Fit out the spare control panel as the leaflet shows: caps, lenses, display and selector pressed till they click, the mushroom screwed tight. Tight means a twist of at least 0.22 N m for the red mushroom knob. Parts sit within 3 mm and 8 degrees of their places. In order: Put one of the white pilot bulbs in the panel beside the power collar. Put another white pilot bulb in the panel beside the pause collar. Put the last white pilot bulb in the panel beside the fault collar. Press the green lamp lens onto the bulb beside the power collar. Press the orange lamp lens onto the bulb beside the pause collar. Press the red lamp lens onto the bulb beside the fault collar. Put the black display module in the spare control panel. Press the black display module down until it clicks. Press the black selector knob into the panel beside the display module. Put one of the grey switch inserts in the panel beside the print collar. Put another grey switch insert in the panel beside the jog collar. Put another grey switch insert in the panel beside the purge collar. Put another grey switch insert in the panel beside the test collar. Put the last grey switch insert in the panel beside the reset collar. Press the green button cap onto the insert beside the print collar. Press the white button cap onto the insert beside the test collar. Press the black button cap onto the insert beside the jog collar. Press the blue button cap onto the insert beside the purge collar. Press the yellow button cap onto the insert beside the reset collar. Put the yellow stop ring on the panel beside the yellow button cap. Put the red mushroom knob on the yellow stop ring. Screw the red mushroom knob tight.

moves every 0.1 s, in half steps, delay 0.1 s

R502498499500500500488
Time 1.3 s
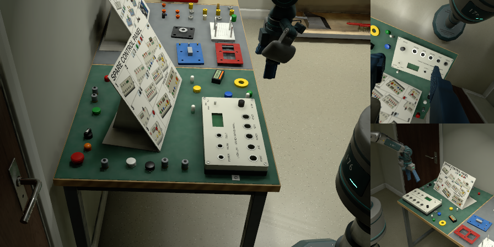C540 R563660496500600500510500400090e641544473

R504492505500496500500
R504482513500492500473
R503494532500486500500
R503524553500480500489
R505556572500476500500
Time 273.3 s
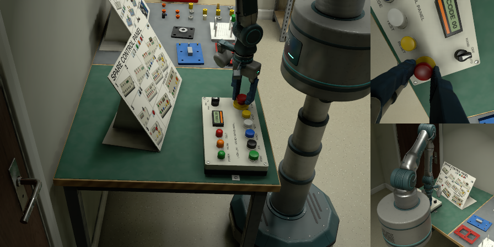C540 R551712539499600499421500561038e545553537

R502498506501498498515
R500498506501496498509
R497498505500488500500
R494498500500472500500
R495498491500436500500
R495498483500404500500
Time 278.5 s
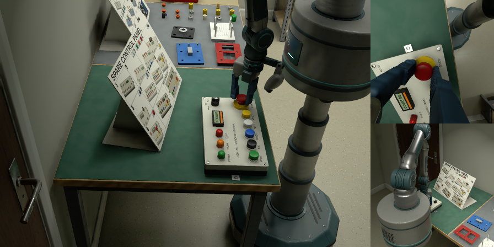C540 R559712533500600500573500432037e549553528

R485498492501612502500
R484498494501612502500
R481498499501612502500
R482498503501612502500
R481498508501612502500
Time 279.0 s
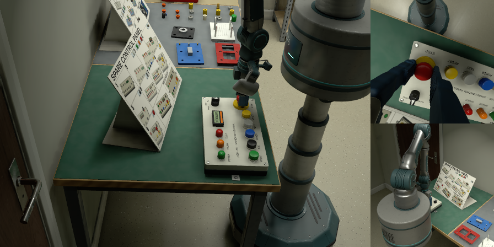C540 R555712532501600500484500401037e549553529

R482498510501610502500
R485498513502610501500
R486498517502610501500
R489498520502612501500
R492498521502612501500
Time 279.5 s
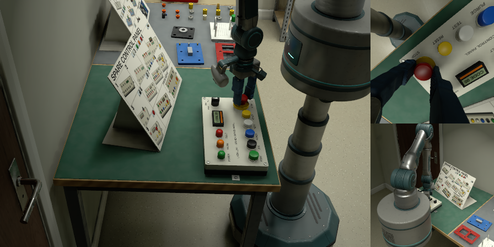C540 R551712534501600499414500449037e547553532

R496498522504610501500
R501498523504610501500
R504498522504610501500
R506498521504604499500
R507496515504568499500
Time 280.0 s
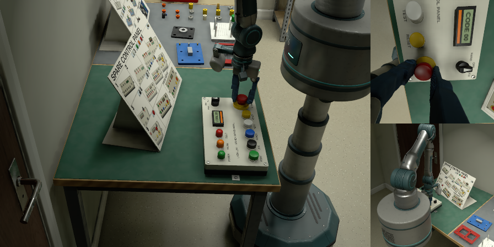C540 R551712539500600499413500550037e545553536

R503496510502530499500
hold
hold
hold
R499496504500498500514
R497496505500496500510
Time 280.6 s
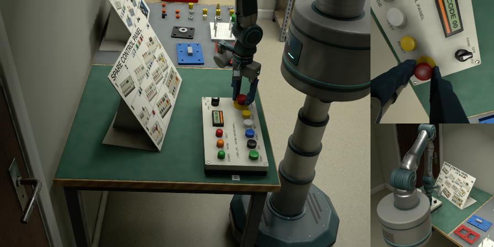C540 R551712539500600500421500561037e545553537

R495496506500488500500
R496498501502472499500
R495498491500436500500
R497498482500404500500
R498498480500384500500
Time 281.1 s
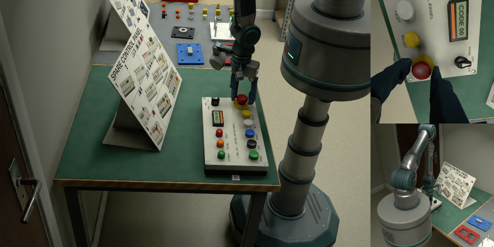C540 R549712538500600500403500525047e546553536

R502498479500382500500
R507498481500380500500
R511498482500380500500
R516498485500380500500
R519498486498382501500
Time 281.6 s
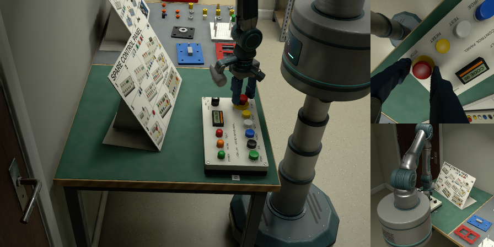C540 R551712533500600501430500429047e548553530

R522498491498382499500
R524498495499382498500
R523498499500380500500
R524498503500382500500
R524498510500382500500
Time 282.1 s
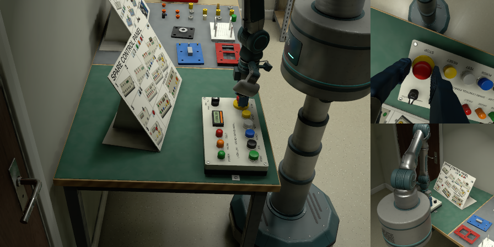C540 R556712531500600500525500403047e550553527

R523498514500382500500
R518498518500380500500
R515498523499380498500
R511496524499382498500
R507498525500382500500
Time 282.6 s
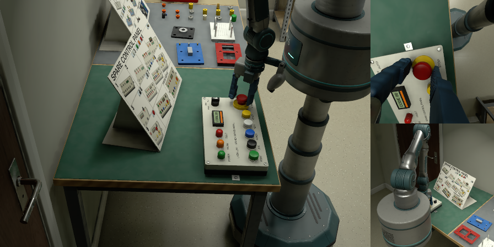C540 R560712535500600500596500473047e548554529

R503498524500382500500
R497498524500382500500
R492498523500382500500
R487498521500380500500
R484498517500380500500
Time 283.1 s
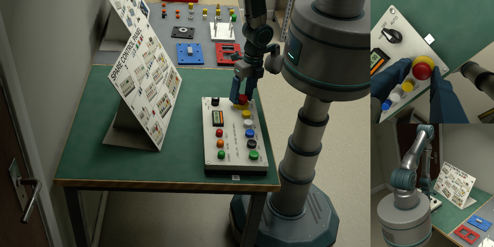C540 R559712541500600500573500569047e545554535

R483498512500388500500
R489498505501428502500
R495498497501470502460
R501496496501496502460
R502498499500500500460
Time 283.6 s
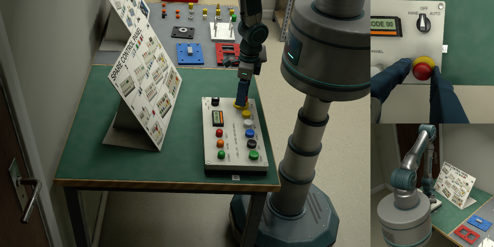C540 R556712541500600500527500596047e545554537

R502498501
R502498501500500500490
R503498503500502500490
R503498503500502500490
hold
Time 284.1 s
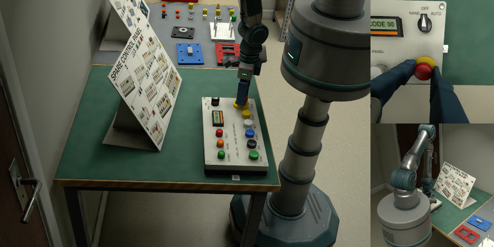C540 R556712541500600500528500596037e545553536

hold
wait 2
R508498500500542500500
R513498496500586500500
R516498491500612500500
R514498490500612500500
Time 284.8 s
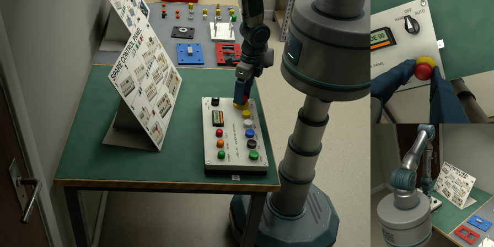C540 R558712540500600500569500573037e546554534

R511498486500612500500
R508498485500612500500
R504498484498612501500
R501498483498612501500
R497498484498612501500
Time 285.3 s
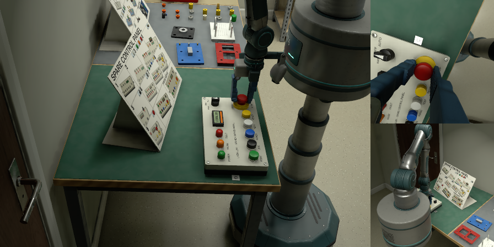C540 R560712536500600501599500484037e548554529

R493498485499612502500
R490498486499612502500
R486498489501612502500
R483498493501612502500
R482498495501612502500
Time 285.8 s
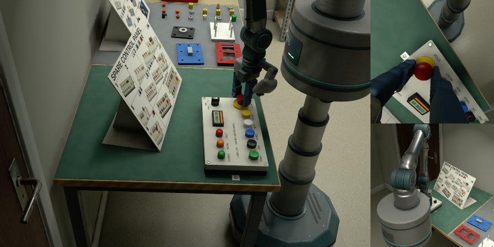C540 R557712532501600500542500409037e549553528

R481498499501612502500
R480498504501612502500
R481498508502612501500
R483498512502612501500
R484498515502610501500
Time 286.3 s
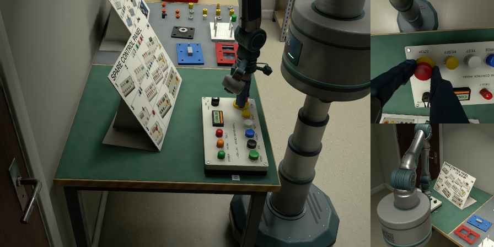C540 R553712532501600499448499415037e548553531

R486498517504610501500
R489498520504610501500
R492498521504612501500
R496498522502612499500
R501498523502612499500
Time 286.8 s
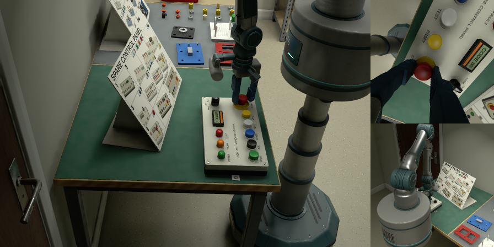C540 R550713536500600499401500486037e546553534

R504498522504610499500
R506498521504604499500
R507498515501568498500
hold
R502498506502504499500
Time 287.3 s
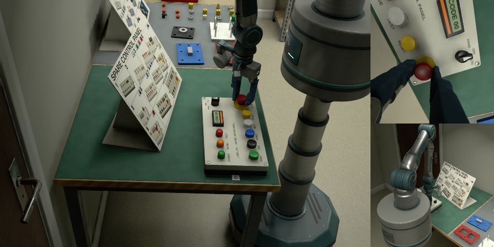C540 R551713539500600500420500560037e545553536

hold
R501498504500500500500
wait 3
R499498504500500500514
R498498507500498500509
R495498506500488500500
R495498504500472500500
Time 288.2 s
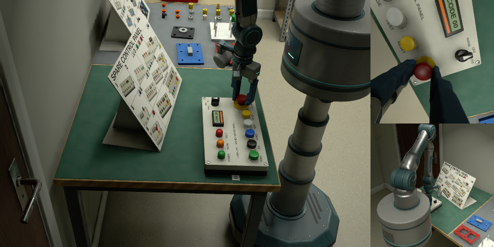C540 R551713540500600500420500560045e545553537

R496498493500436500500
R495498483500402500500
R498498478500384500500
R502498479500382500500
R509496481498382501500
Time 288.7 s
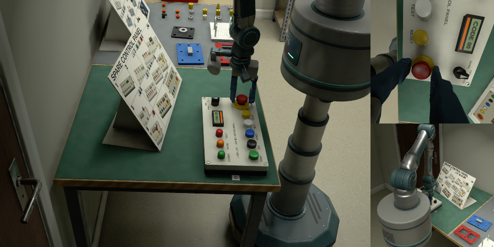C540 R549713536500600500400500494046e546553534

R511496482498380501500
R516498485500380500500
R519498486500382500500
R522498489500382500500
R524498495500382500500
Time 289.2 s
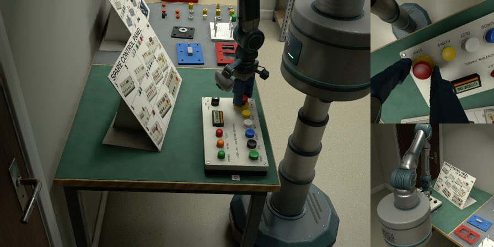C540 R552713532500600500446500416046e548553529

R525498501499380498500
R525498505499380498500
R522498510499382498500
R521498515498382501500
R518498518498382501500
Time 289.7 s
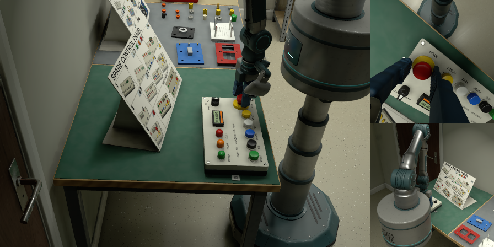C540 R558713532500600500553500416046e549554527

R516498520500382500500
R511498522500382500500
R507498523500380500500
R502498527500380500500
R497498526502382499500
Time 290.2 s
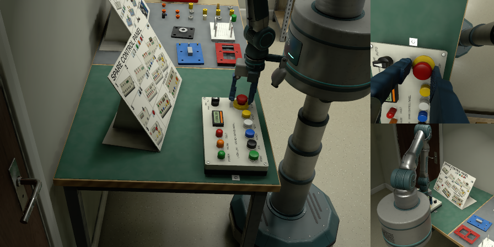C540 R560713537500600499600500504046e547554531

R492498523502382499500
R489498520500382500500
R486498517500380500500
R485498513500388500500
R489498503501428502500
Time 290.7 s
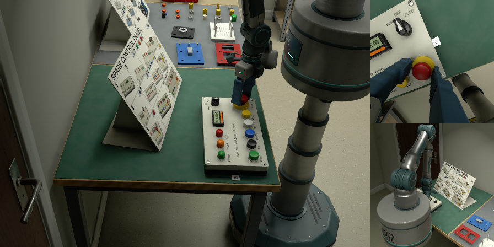C540 R558713541500600500557500582046e545554536

R495498497501470502460
R499498496500494500460
R502498499500500500460
R501498502500502500460
hold
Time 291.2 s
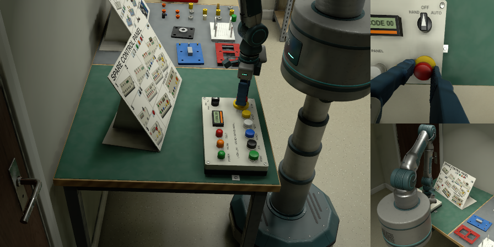C540 R556713541500600500527500596038e545554536

hold
hold
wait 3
R506498500500544500500
R513498496501586502500
R514498492501612502500
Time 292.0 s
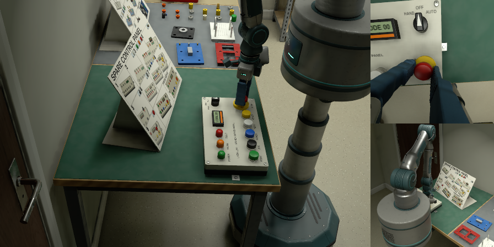C540 R558713541500600500552500585038e545554535

R514498490498612501500
R511498486498612501500
R506498486498612501500
R504498484498612501500
R500498485498612501500
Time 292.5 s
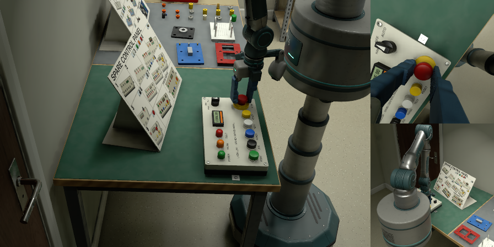C540 R560713537500600501600500505038e547554530

R495498485499610502500
R493498485499612502500
R490498488499612502500
R487498491501612502500
R486498494501610502500
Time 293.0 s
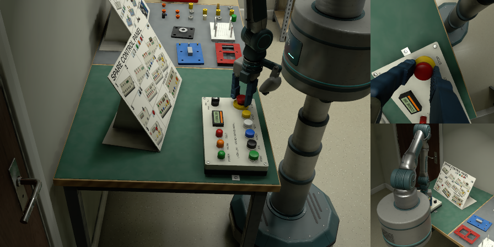C540 R558713533501600500561499420038e549554528

R482498497501610502500
R482498501501612502500
R482498503501612502500
R481498508502610501500
R484498509502602501500
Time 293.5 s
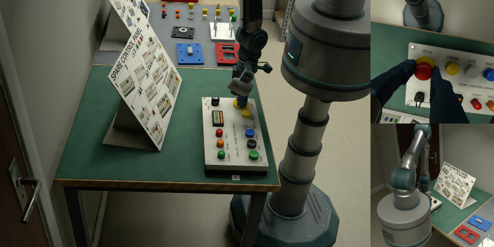C540 R554713532501600499478499403038e548553529

R490498509502566501500
R496498507502528501500
hold
hold
hold
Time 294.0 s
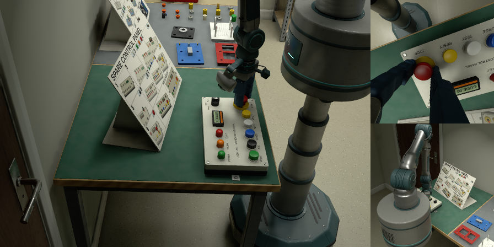C540 R552713533500600499441499419038e548553531

R499498504502510501500
R498498507502522499500
R496498507502530499500
R496498507502532499500
R496498507502532499500
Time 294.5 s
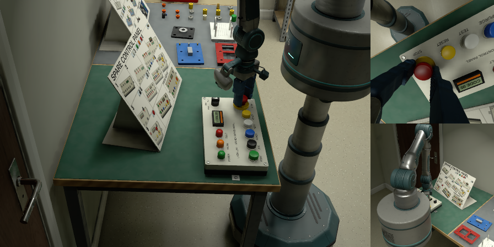C540 R552713533500600499427499432038e547553531

R498498507502532499500
R498498509502530499500
R498498509502530499500
R498498509502532499500
R498498509502532499500
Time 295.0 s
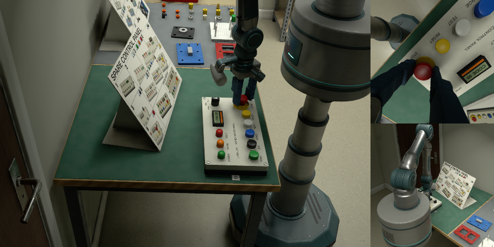C540 R551713534500600499412499452038e547553532

R498498509502532499500
R498498509502532499500
R498498509502534499500
R498498509502532499500
R502498501500494500500
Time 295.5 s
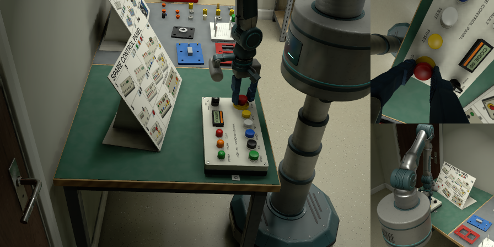C540 R550713536500600500402499481038e546553533

hold
hold
hold
hold
R501498504500508500500
R501498504500516500500
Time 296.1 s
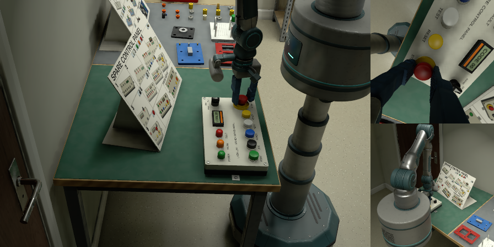C540 R550713535499600500403499474038e547553533

R501498504500516500500
R501498504
hold
hold
R501498502498504501514
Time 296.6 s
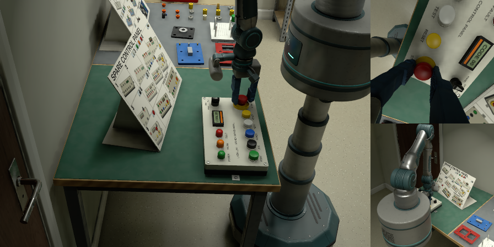C540 R550713536500600500402500481038e546553533

R501498502498504501511
hold
hold
hold
hold
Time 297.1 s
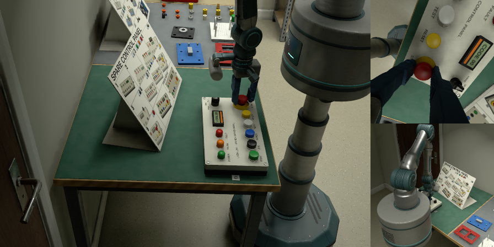C540 R550713536500600499402499481048e546553534

hold
hold
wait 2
R501490502
R501482502
R501470502
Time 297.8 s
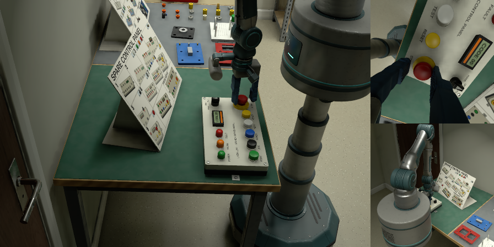C540 R550712536499600499402499482049e547552534

R501458502
R501434502
R501414502
R503406503
R503412503502500499500
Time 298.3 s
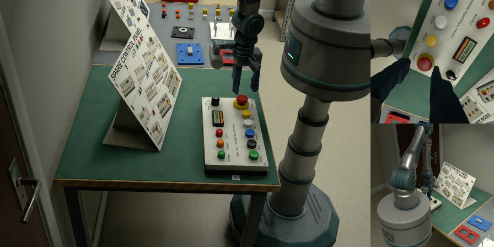C540 R550697536499600499402499482049e556535538

R503436503
R501458502
R502474501
hold
hold
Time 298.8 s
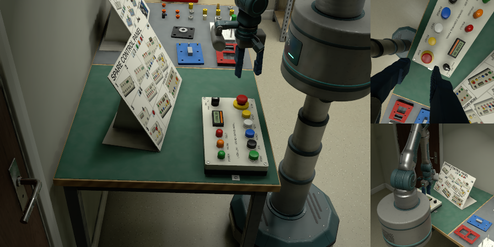C540 R550684536499600500402499482049e564526541

hold
hold
hold
hold
hold
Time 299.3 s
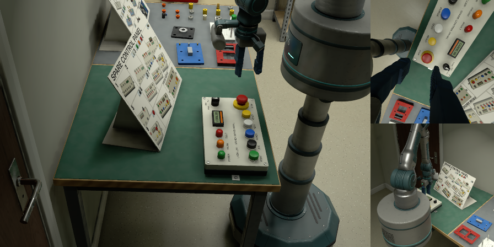C540 R550684536499600500402499482049e564526541

hold
hold
hold
hold
hold
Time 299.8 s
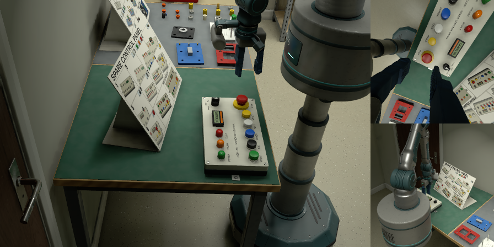C540 R550684536499600500402499482049e564526541

done
